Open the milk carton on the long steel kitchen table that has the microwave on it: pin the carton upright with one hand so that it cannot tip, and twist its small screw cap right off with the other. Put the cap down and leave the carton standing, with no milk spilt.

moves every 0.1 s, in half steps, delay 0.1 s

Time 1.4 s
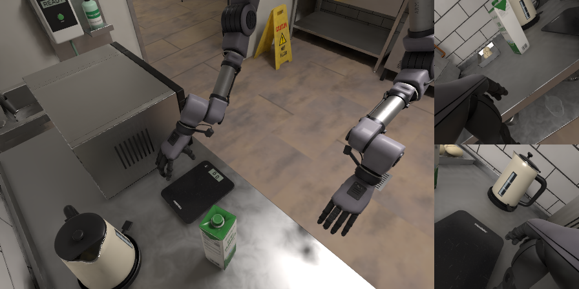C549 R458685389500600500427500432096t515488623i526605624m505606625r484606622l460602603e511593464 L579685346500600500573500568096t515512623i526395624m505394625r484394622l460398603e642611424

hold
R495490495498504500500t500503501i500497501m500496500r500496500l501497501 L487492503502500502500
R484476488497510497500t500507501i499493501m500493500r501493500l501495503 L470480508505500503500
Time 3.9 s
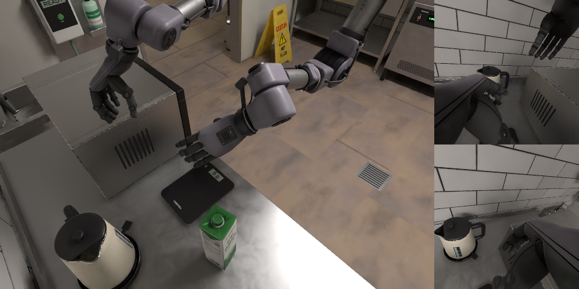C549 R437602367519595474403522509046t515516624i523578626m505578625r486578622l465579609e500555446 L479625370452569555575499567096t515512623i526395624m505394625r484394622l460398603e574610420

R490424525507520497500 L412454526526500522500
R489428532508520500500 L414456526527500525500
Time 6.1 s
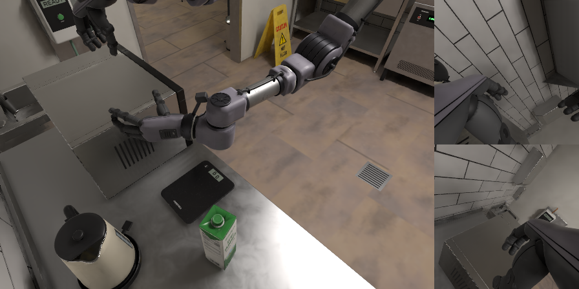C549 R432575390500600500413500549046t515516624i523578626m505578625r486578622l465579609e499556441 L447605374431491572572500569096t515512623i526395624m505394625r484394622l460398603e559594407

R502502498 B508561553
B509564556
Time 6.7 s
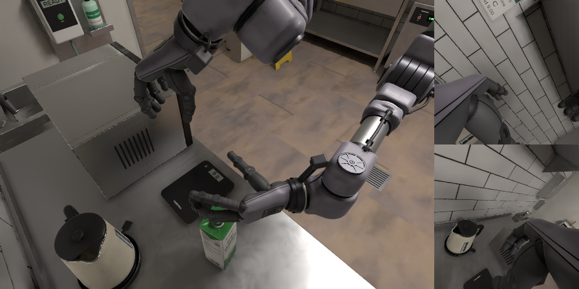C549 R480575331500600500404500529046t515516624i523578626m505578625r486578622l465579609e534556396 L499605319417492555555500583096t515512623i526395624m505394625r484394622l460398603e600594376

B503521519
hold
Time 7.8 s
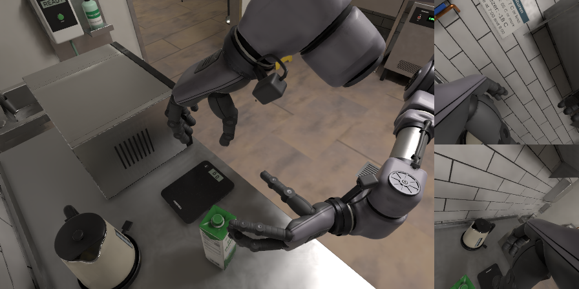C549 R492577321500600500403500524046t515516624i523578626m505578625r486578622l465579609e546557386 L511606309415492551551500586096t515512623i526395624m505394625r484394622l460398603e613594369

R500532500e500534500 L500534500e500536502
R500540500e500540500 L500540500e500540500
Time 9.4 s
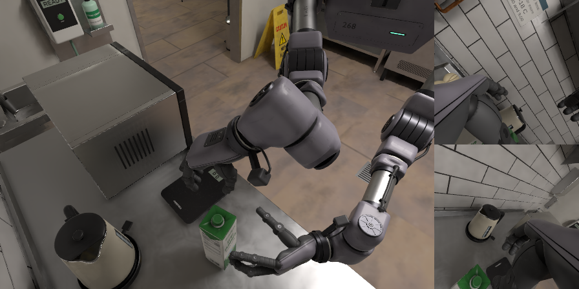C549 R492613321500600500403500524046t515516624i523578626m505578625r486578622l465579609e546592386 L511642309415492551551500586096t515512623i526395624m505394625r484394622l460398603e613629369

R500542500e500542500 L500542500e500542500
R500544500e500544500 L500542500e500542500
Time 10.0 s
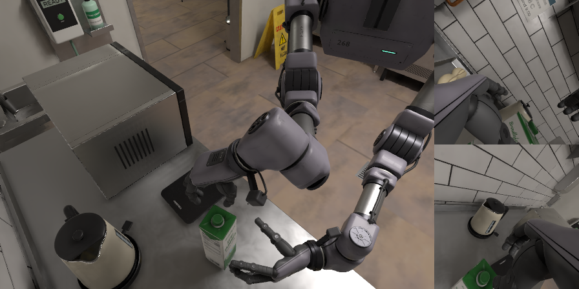C549 R492626321500600500403500524046t515516624i523578626m505578625r486578622l465579609e546605386 L511655309415492551551500586096t515512623i526395624m505394625r484394622l460398603e613642369

R500542500e500544500 L500542500e500546502
R500538500e500540500 L500538500e499546504
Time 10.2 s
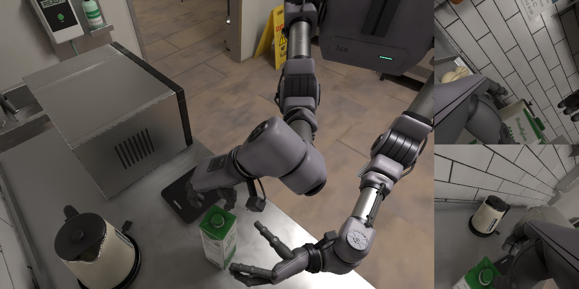C549 R492630321500600500403500524046t515516624i523578626m505578625r486578622l465579609e546610386 L511659309415492551551500586096t515512623i526395624m505394625r484394622l460398603e613646369

R500530500e498534498 L500530500e499546506
R500516500e498522498 L500518500e499530504
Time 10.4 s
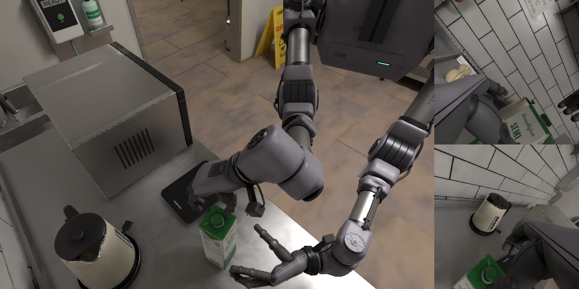C549 R492634321500600500403500524046t515516624i523578626m505578625r486578622l465579609e546614386 L511663309415492551551500586096t515512623i526395624m505394625r484394622l460398603e613651369

R500508500
hold
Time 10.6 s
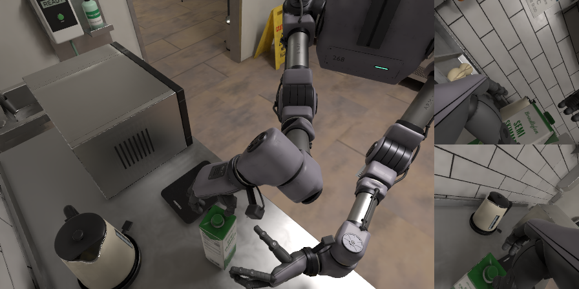C549 R492634321500600500403500524046t515516624i523578626m505578625r486578622l465579609e546615385 L511664309415492551551500586096t515512623i526395624m505394625r484394622l460398603e613653370

hold
R500502500
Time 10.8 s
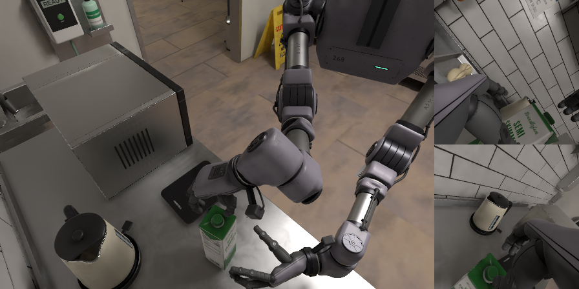C549 R492634321500600500403500524046t515516624i523578626m505578625r486578622l465579609e546615386 L511664309415492551551500586096t515512623i526395624m505394625r484394622l460398603e613653370

hold
Rl500499500 L500500500t500499501i500501501m500502500r500502500l500501501
R504506499500504500500 L496496501495506495500t500499500i500503501m500501500r500505500l501503502
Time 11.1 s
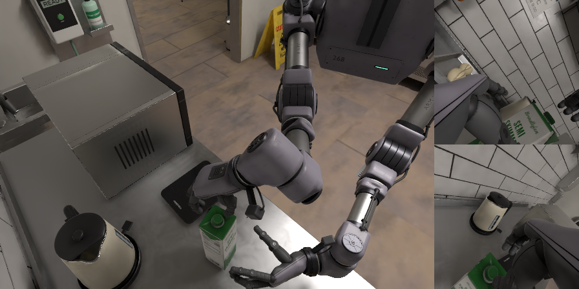C549 R492634321500600500403500524046t515516624i523578626m505578625r486578622l465579609e546615386 L511664309415492551551500586096t515512623i526395625m505394625r484394622l460398603e613653370

R511516498500510500500 L489492506492512488500t500488503i500506502m500503501
R509530498 L467490517492510490500t500497501i500501500m500501500r500501500l500499500
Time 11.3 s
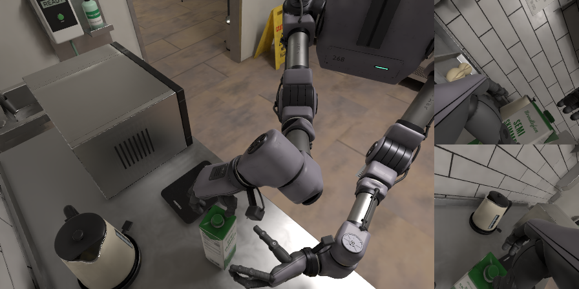C549 R493636321500600500404500527047t515516624i523578626m505578625r486578622l465578609e546615385 L510663310416496555555500584096t515509624i526399626m505395625r484398622l461401605e612651368

R504540499 L449494534495506493500t500494502i501500500m500501500r500501500l500501500
R502542502 L443500543t500484502i500506501m500504500
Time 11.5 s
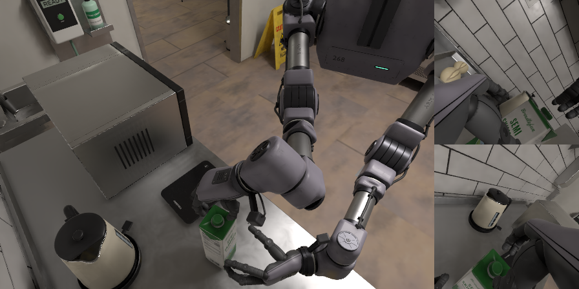C549 R494640321500600500404500528047t515516624i523578626m505578625r486578622l465578609e547616386 L505663313418500557557500582092t515506625i525401626m505396626r484398622l461400604e608649369

R502536500 L449500538t501471502i499511502m500507500r500501500
R500526498 L461500526m500506501
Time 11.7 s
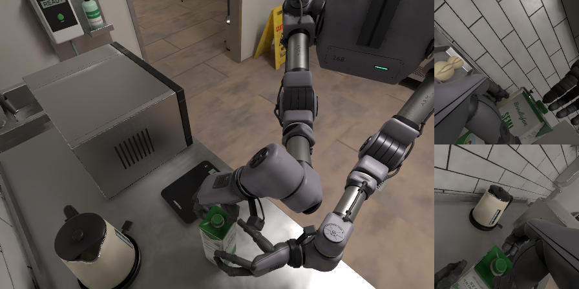C549 R494644321500600500404500528047t515516624i523578626m505578625r486578622l465578609e547618386 L499663317418500557557500582072t515492627i524409628m505400626r484399622l461402605e605647370

R500520498 L471500518t500517497i501490497m500498499l500501501
Ri500499500 L483500511t499524495i501486496
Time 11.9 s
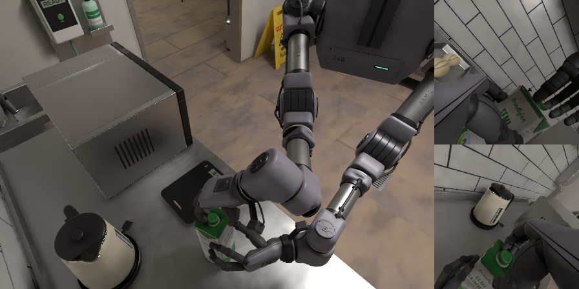C549 R494646321500600500404500528048t515516624i523579626m505579625r486578622l465578609e547619387 L497662319418500557557500582069t516491627i524410628m505402626r484399622l461401605e603646371

Rm500498500 L492500507t499525495i502485496
R500500500 Lt500512497i501492498m500499500l500499500
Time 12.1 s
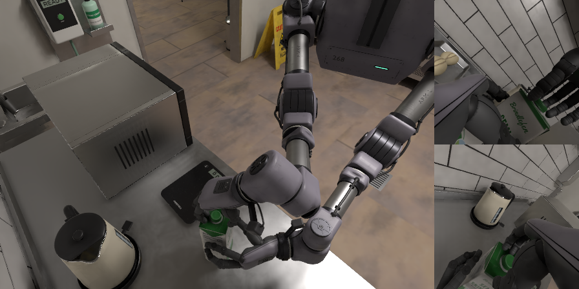C549 R494646321500600500404500528047t515516624i523578626m505578625r486578622l465578609e547619387 L496662320418500557557500582090t515506624i525403627m505399625r484399622l461402605e603645371

Lt500500501i500497499
Lt500494502
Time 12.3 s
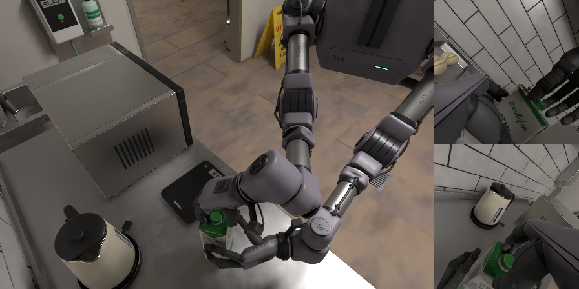C549 R494646321500600500404500528046t515516624i523577626m505577625r486578622l465578609e547619387 L496662320418500557557500582096t515514623i525399626m505398625r484399622l461402606e603645371

hold
R500500502
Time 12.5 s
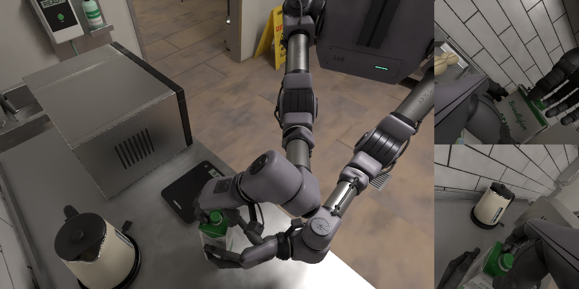C549 R494646321500600500404500528046t515516624i523577626m505577625r486578622l465578609e547619387 L496662320418500557557500582096t515510624i525399626m505398625r484399622l461403606e603645371

R498500502
hold
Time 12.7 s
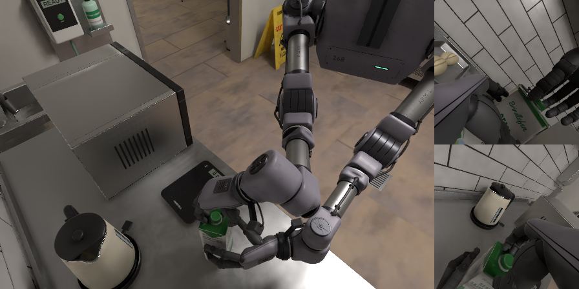C549 R494646321500600500404500528046t515516624i523577626m505577625r486578622l465578609e547620387 L496662320418500557557500582094t515508624i525399626m505398625r484399622l461403606e603645371

hold
hold
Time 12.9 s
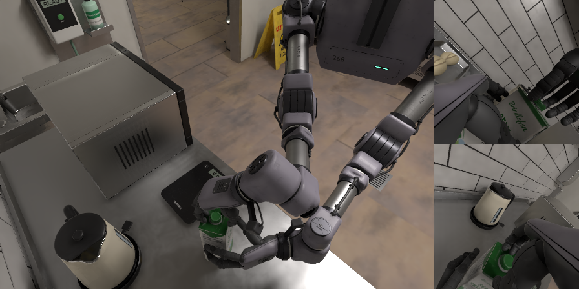C549 R493646321500600500404500528046t515516624i523577626m505577625r486578622l465578609e547620387 L496662320418500557557500582094t515508624i525399626m505398625r484399622l461403606e603645371

R499500504 L497502503505496507500t500497500i500503500m500504500r500504500l501503502
R497500505 L494502507509490514500t500496500i500504500m500506500r500505500l501505502
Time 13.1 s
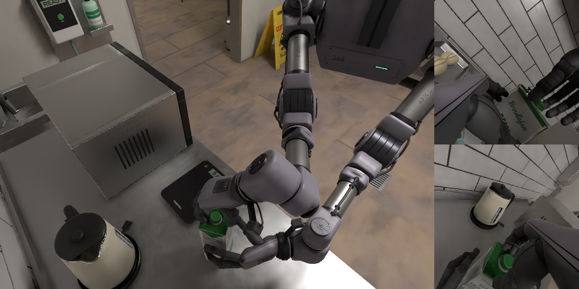C549 R493646321500600500404500528046t515516624i523577626m505577625r486578622l465578609e547620387 L496662320418500557557500582094t515508624i525399626m505398625r484399622l461403606e603645371

R494500507 L493504511511488517500t500496500i500504500r500505500l501504502
R494500507 L493502511509488514500t500496500i500504500m500505500r500505500
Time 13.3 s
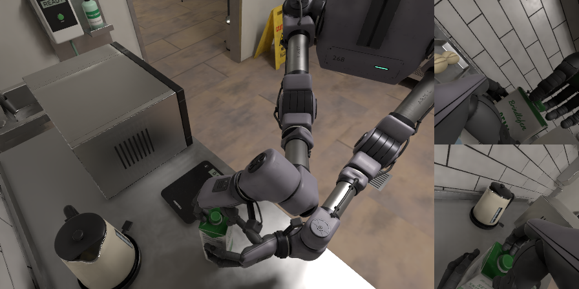C549 R493646322500600500404500528046t515516624i523577626m505577625r486578622l465578609e547621387 L495662321415491552553500585085t515504624i525403626m505403625r485403622l462407607e603647373

Lt500495500i500504500m500505500r500505500l501503501
R500500502 Li500504500m500505500r500505500
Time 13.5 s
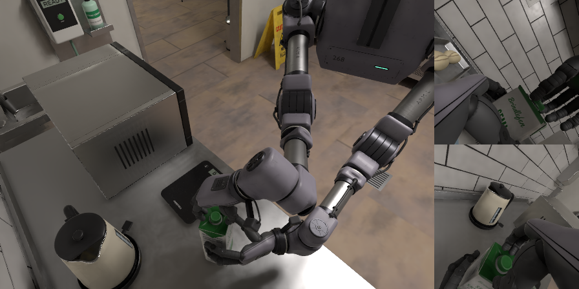C549 R492646322500600500404500528046t515516624i523577626m505577625r486578622l465578609e547621387 L494662322414487550550500587082t515502625i525405626m505405625r485406622l462407608e603648374

Lt500496500i500503500m500505501r500505500l501503501
Lt500496500i500503500m500505500r500505500l501504501
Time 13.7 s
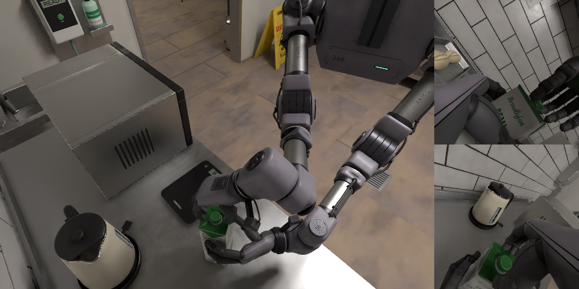C549 R492646322500600500404500528046t515516624i523577626m505577625r486578622l465578609e547621387 L494662322414487549550500587076t515499625i525407626m505409625r485409622l463410608e603648375

L500504500t500496500i500504500m500505500r500505500l501507501
L500506500t500501500m500505500r500505500l501506500
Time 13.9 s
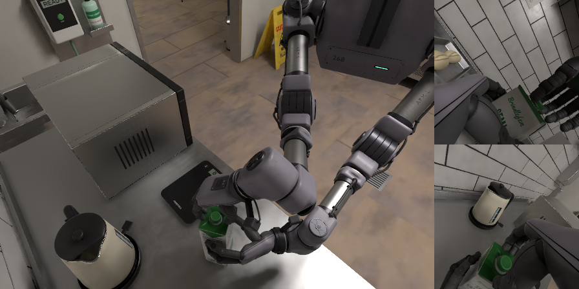C549 R492646322500600500404500528046t515516624i523577626m505577625r486578622l465578609e547621387 L494662322414487550550500587070t515497625i524410626m505412625r486413622l464414609e603648374

Li500504500m500501500r500505500l501505500
Li500504500m500499500r500499500l500499500
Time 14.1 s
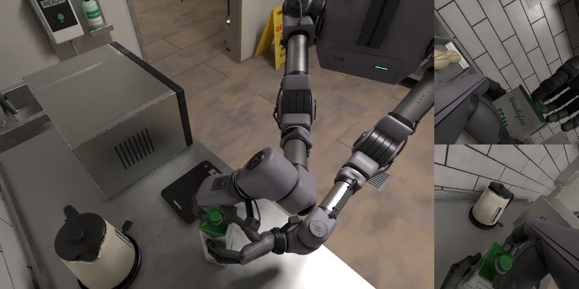C549 R492646322500600500404500528046t515516624i523577626m505577625r486578622l465578609e547621387 L494663321414487549550500587070t515499625i524412626m505414625r486415622l464417609e603648374

Lm500499500r500499500l500499500
L500502502502500500500i500504500
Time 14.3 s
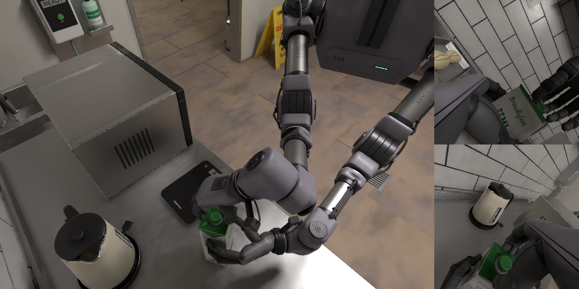C549 R492646322500600500404500528046t515516624i523577626m505577625r486578622l465578609e547621387 L494663321414487549550500587070t515499625i524414626m505413625r486413622l464416609e603648374

Lt500492501i500503500m500503500r500501500
Lt501473499i499513499m500508499r500503500l500502500
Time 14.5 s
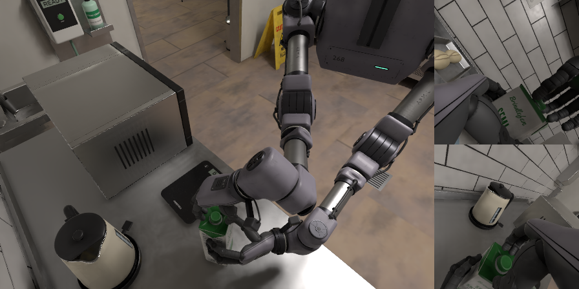C549 R492646322500600500404500528046t515516624i523577626m505577625r486578622l465578609e547621387 L494663321414486549550500587070t515499625i524414626m505413625r486413622l464416609e603648374

Rt500502500i500498500m500499500r500498500l500498500 Lt502456493i498521497m500512498r500506500l500503501
Rt500505500i499494500m500495500r500495500l501494500 L500500500t503453490i498525496m500513497r500507500l500504501
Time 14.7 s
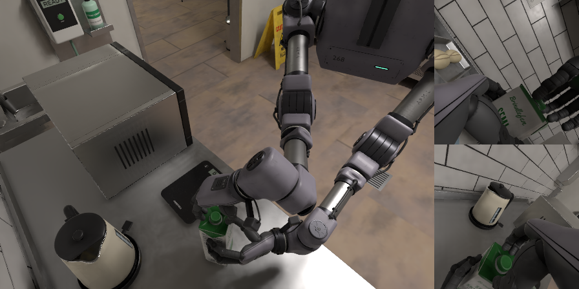C549 R493646322500600500404500528046t515516624i523577626m505577625r486578622l465578609e547621387 L494663322414486549550500587065t515495625i524415626m505414625r486414622l464416609e603648374

R500500502t500508500i499491500m500492500r501491500l502492500 Lt503454489i498527495m500516497r501508500l500504501
Rt500510500i499490500m500490500r501490500l502490500 Li498528495m500517497l500503500
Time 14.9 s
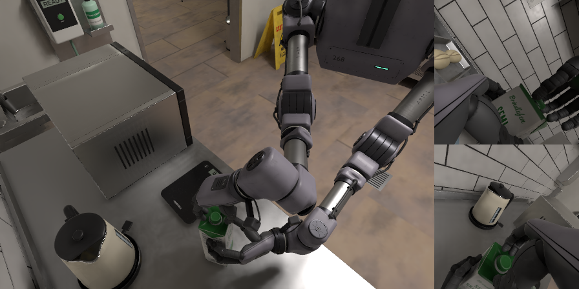C549 R492646322500600500404500528037t515520624i523572626m505573625r487573622l467573609e547621387 L494663322414486549550500587062t515492625i524415625m505414625r486414622l464416610e603648374

Rt500511500i499489500m500489500r501489500l502490500 L500500500500500500500l500503500
Rt500511500i499494500m500489500r501489500l502490500 Lm500516497l500503500
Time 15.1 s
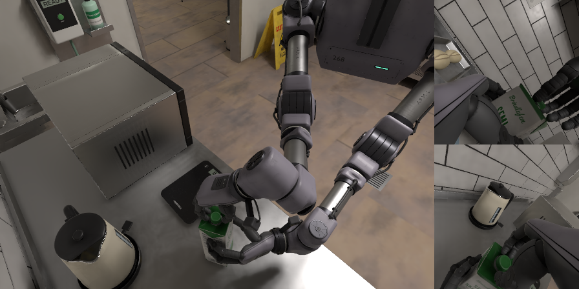C549 R492646323500600500404500528024t515527624i522566626m505566625r487567622l468566609e547622387 L494663322414486549550500587062t515493625i524416625m505415625r486415622l464417609e603648374

Rt500506500i500496499m500495500r501494500l501495500 Ll500504501
Rt501508498i499493498m500499499r500495500l501496500
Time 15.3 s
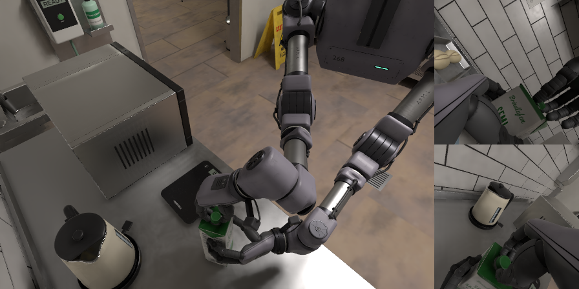C549 R492646322500600500404500528021t514528625i522565626m505563626r488561622l469562609e547622387 L494663322414486549550500587062t515493625i524416625m505415625r486415622l464417609e603648374

R500500500t503525491i499484495m500495497
Rt505539481i498477491m500490495 Ll500503500
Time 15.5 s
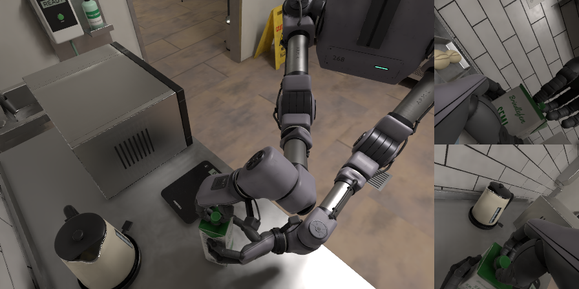C549 R492646322500600500404500528020t514529625i522564626m505564625r488559622l469560609e547622387 L494663322414486549550500587062t515493625i524416625m505415625r486415622l464417610e603648374

Rt506543477i498474489m500488495
Rt507543477i498472488m500486494r500499500l500499500
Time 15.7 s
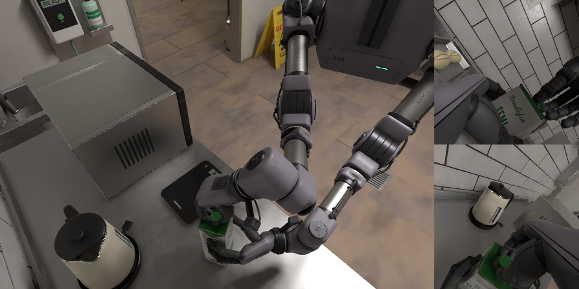C549 R493646322500600500404500528018t514531624i522564626m505564625r488558622l469559609e547622387 L494663322414486549550500587062t515493625i524416625m505415625r486415622l464417609e603648374

Rt507541478m500485494r500498500l500498500
Ll500504501
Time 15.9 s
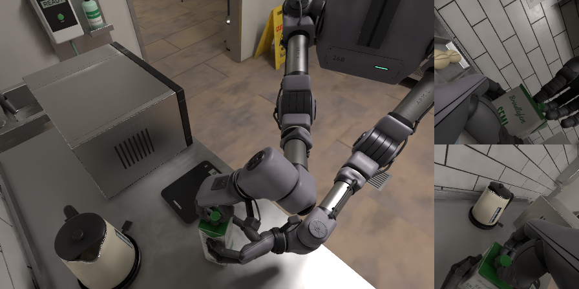C549 R492646322500600500404500528018t514531624i522564626m505564625r488557622l470558609e547622387 L494663322414486549550500587062t515493625i524416625m505415625r486415622l464417609e603648374

Rt507540479m500486494
R500498500500498500500t506537482i498474490l500499500
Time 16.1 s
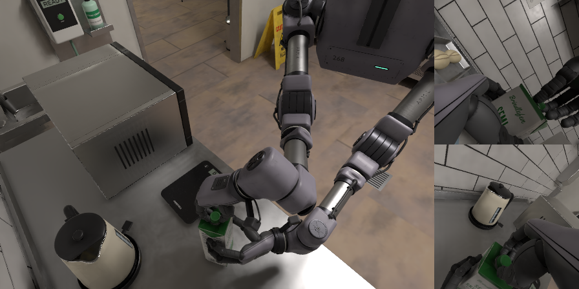C549 R492646322500600500404500528018t514531624i522564626m505564625r488556622l470557609e547622387 L494663322414486549550500587062t515493625i524416625m505415625r486415622l464417609e603648374

R500498500500486500500t506536483i498475490m500487495 Ll500503500
R500498500500472500500t506534484
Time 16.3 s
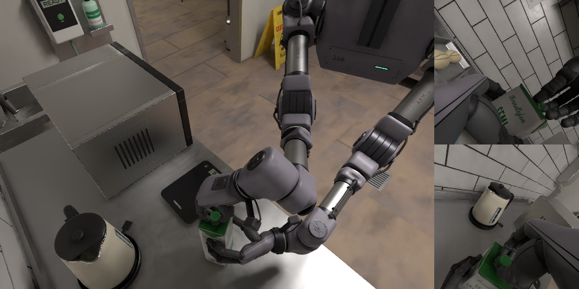C549 R493646322500600500404500527018t514531624i522564626m505564625r488556622l470557609e547622387 L494663322414486549550500587062t515493625i524416625m505415625r486415622l464417610e603648374

R500498502500466498500t505533485i498476491m500488495
R498500500500464498500t504532486i498477491 Lr500507499l500504501
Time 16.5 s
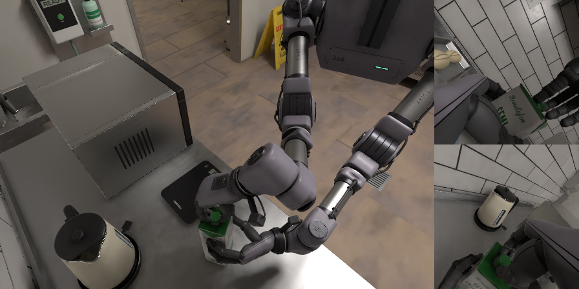C549 R493646323500600500401500513018t517531624i522564626m505563625r488556622l470557609e548626389 L494663322414486549550500587062t515493625i524416625m505415625r486415622l464417609e603648374

R498498500500462500500t502531486m500490496 Ll500505501
R500498500500462500500t500531487m500491497 Ll500504501
